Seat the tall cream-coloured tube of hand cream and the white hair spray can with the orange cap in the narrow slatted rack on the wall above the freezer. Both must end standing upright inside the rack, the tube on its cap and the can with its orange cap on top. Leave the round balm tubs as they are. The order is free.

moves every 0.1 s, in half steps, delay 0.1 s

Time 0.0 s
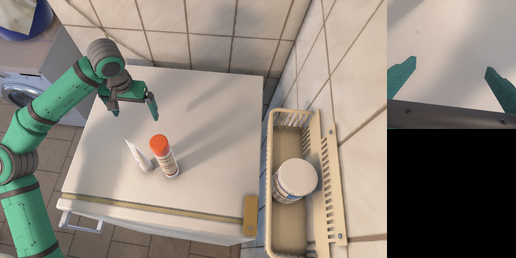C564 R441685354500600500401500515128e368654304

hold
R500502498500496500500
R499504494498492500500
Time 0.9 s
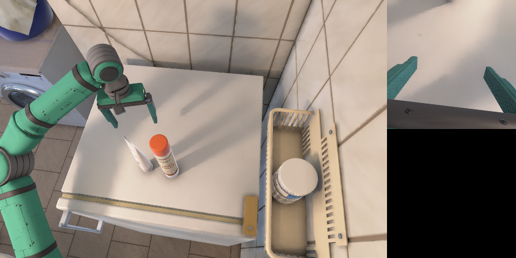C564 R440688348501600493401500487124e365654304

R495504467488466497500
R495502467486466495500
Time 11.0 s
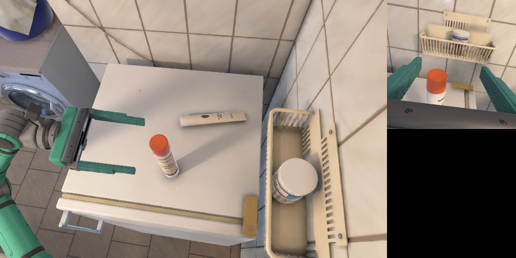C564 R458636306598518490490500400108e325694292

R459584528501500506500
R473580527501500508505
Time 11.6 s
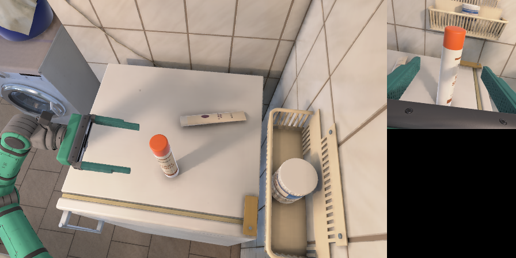C564 R452655312597523491490500400110e322708289

hold
hold
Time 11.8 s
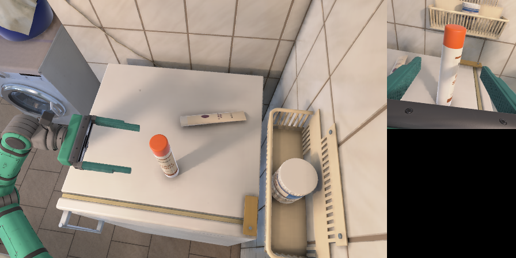C564 R452655312597523491490500400110e322708289

hold
hold
R508506501500500500496
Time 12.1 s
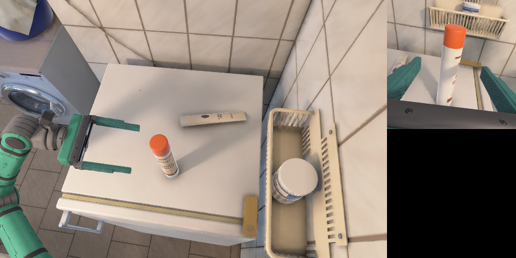C564 R452655312597523491490500400110e322708289

R520516500500500500487
R536528498
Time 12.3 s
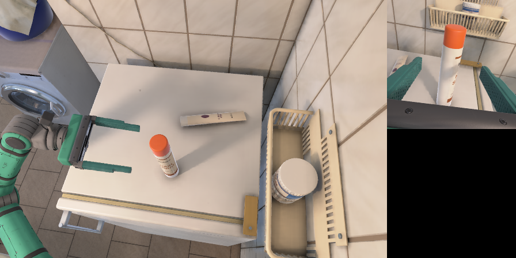C564 R453656312597523491491500400098e323709290

R551538497500500500490e511506511
R563536496
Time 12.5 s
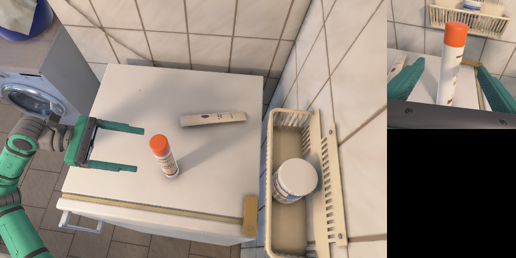C564 R458659312597523491490500400088e324709291

R567530495500500500495
R559520496e513474513
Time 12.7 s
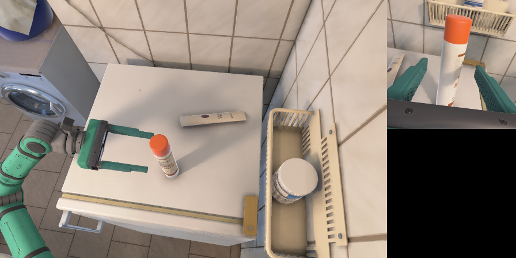C564 R465663311597523490490500400082e327709293

R547512495e500458502
R536506498e502464502
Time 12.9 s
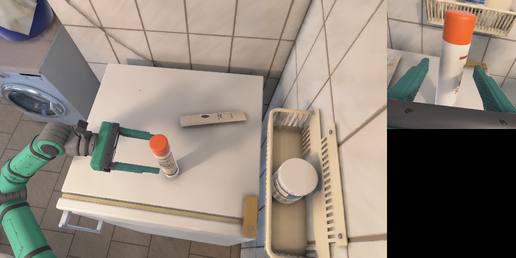C564 R471665310597524490490500400082e327704294

R528502499e507480507
R514500499
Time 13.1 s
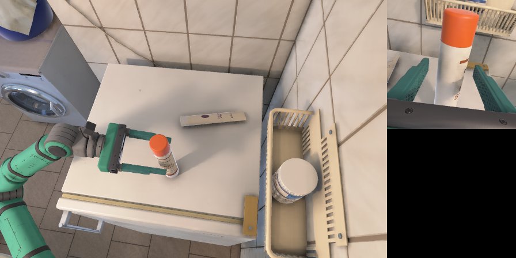C564 R474666310597524490490500400082e328703294

R504498500502498500503
hold
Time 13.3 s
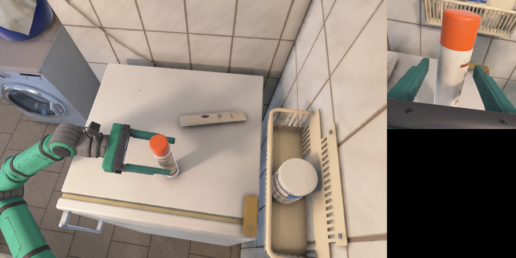C564 R476666310597523491490500400082e328701295

R500500500500500500460
R498502500498500500460
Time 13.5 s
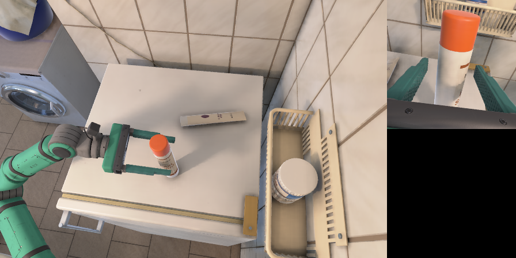C564 R476666310597524491491500400085e328701295

R500500500500500500460
R500500500500500500460
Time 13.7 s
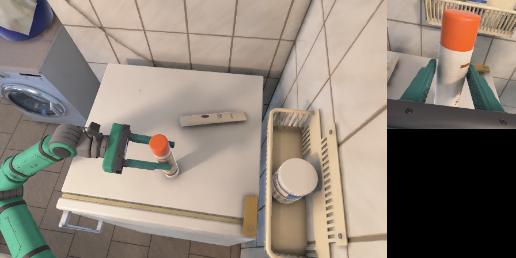C564 R476666310597523491491500400047e328701295

R500500500500500500490
R500500500500500500490
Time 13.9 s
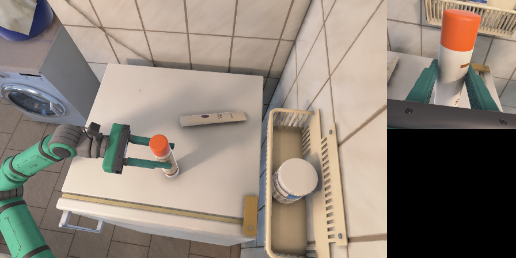C564 R476666310597523491491500400047e328702295

R500500500500500500490
hold
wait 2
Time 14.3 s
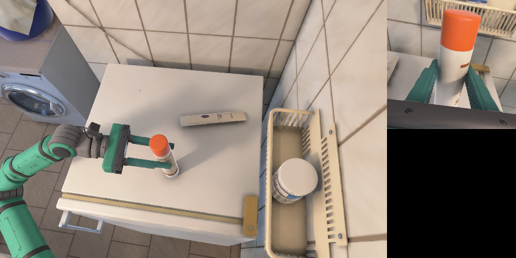C564 R476666310597523491491500400047e328702295

hold
R500484500
R500464500
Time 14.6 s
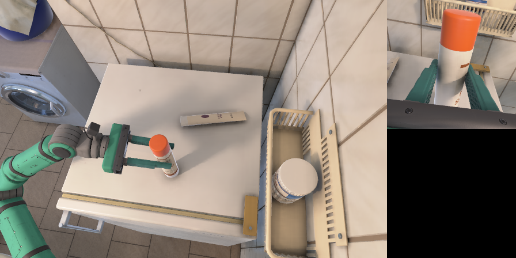C564 R476665310597524491491500400047e328701295

R502436502
R506414505500502500500
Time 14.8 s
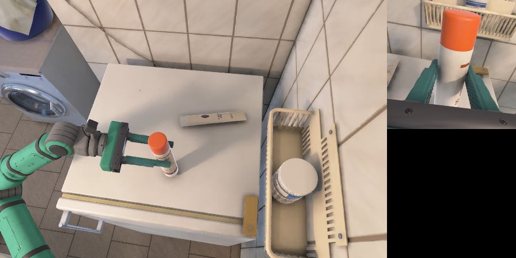C564 R476661310597524491491500400047e329699295

R512400505
R519396510500502498500e538428518
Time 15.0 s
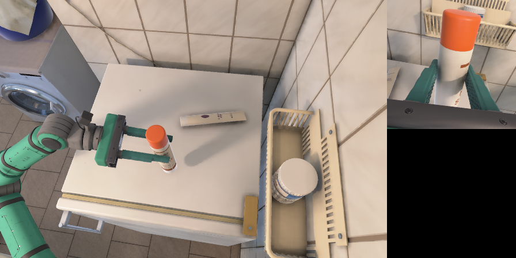C564 R477651311596524490490500401047e332693297

R529396513500502498500
R537400516500502498500
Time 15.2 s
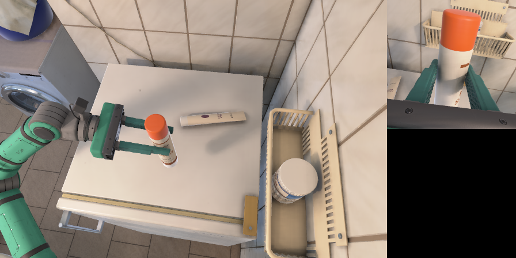C564 R480637312596524489489500401047e339681300

R547404517500502498500
R554408518500502498500
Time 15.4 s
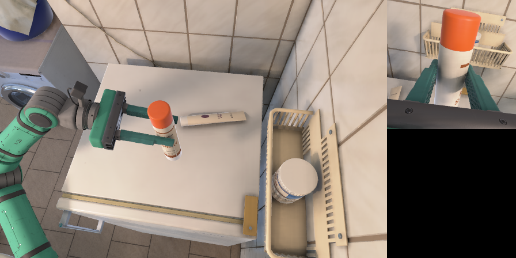C564 R483629313596524488488500401047e342677301

R567416517500502498500e579432518
R573422516500502498500e583434515
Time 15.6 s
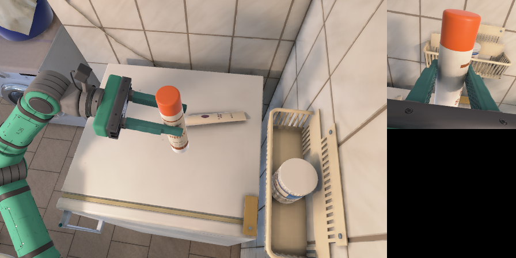C564 R490619315596524487486500401047e351670304

R581430512500502498500e587440513
R588438509500502498500e592446509
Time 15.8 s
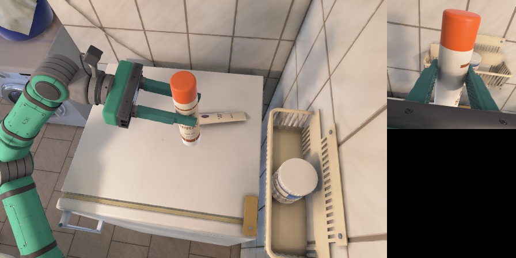C564 R498611316596524485485500401047e360662305

R594446506500502498500e594450506
R596454502500502498500e596456504
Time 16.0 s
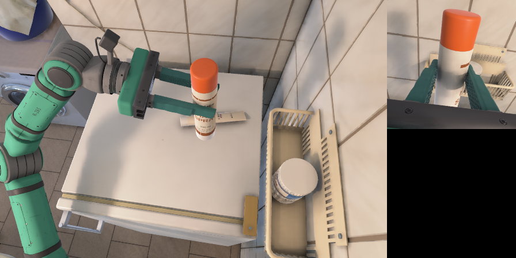C564 R511603317596524483483500401047e376653307

R595466498500502498500e590466501
R587478495500502498500e583474498
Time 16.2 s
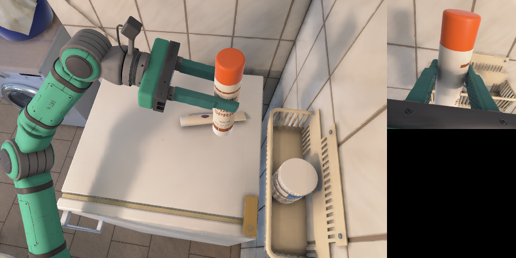C564 R521599316595524482482500402047e387649306

R567486495500502498500e561484498
R543494496
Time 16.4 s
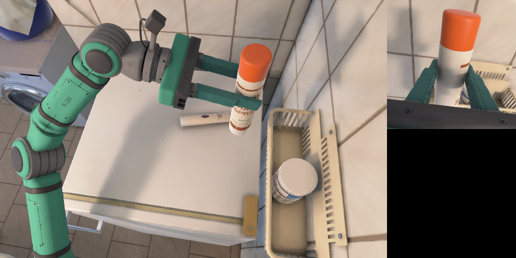C564 R527598316595524481481500402047e391648306

R520498500
hold
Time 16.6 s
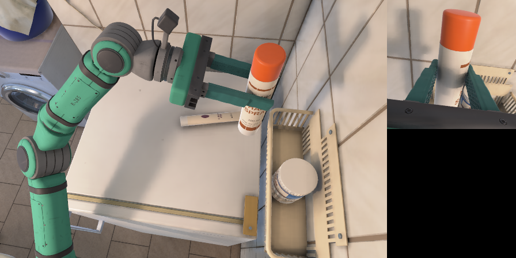C564 R531597315595523481480500402047e396647306

hold
R498500500
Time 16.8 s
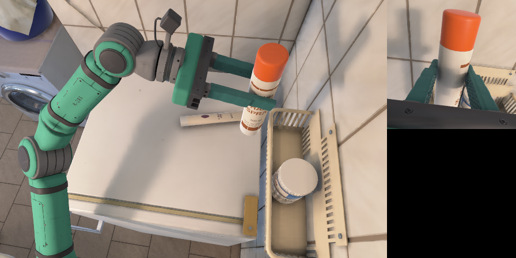C564 R531597315595523481481500402047e396647306

R502500500
R514500499
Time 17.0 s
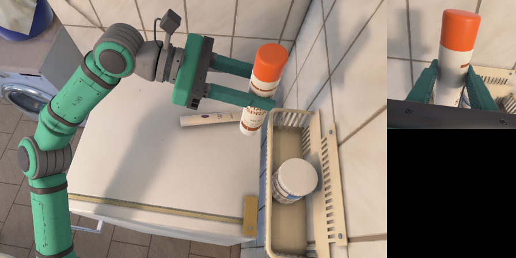C564 R531598315595523481481500402047e396647306

R533498495
R557498490e558502502
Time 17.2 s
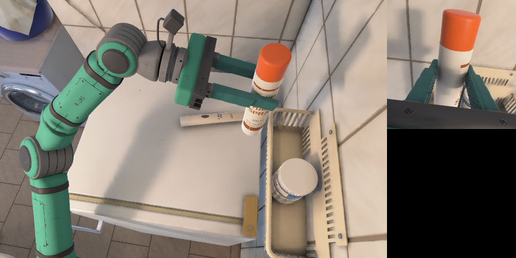C564 R535598315595523481481500402047e399647306

R578500486e578504500
R590504487500500500500e579498494
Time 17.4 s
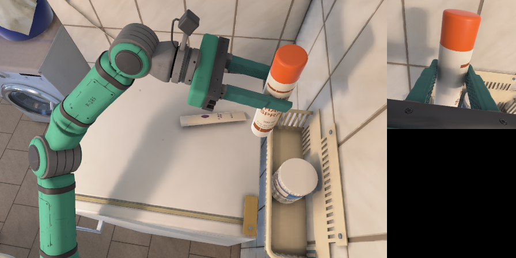C564 R543598313595524481480500402047e408647306

R586510489e569496489
R567530493
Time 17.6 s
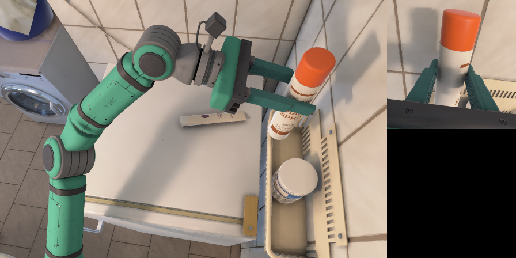C564 R553599312595524480480500402047e416647304

R545548495
R520564498
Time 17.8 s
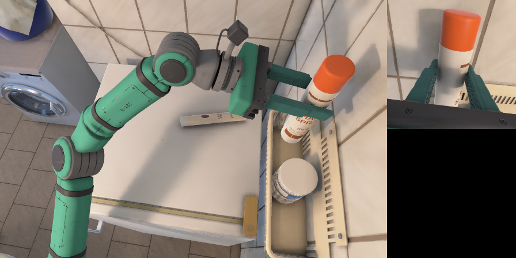C564 R558604311595523481481500402047e418649306

R506572499
R498572502e469538523
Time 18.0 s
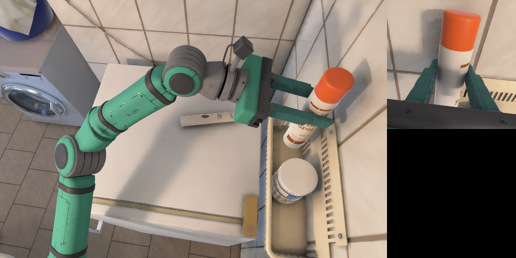C564 R559612311596523482481500402047e415654309

R500570498e472534519
R498556500
